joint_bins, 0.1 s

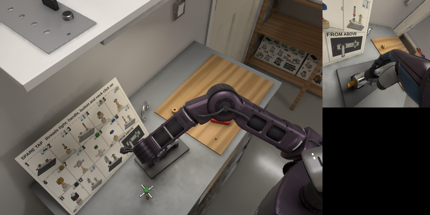R joints 117 -12 -135 78 -73 81 -40, 517 27 97, 0 -1 -100, 41 -91 0, 27, tips 12 20 104, 21 59 105, 4 59 105, -8 35 48, -18 34 44. Torso joints 692. Base. Camera 193 365 965, 39 -47 -79, -78 -63 -1

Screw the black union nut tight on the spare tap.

128 136 135 142 109 123 121 41 127 119 131 129 133 129 128 132 130 128 128 128 128 128 128 128 128 128 128
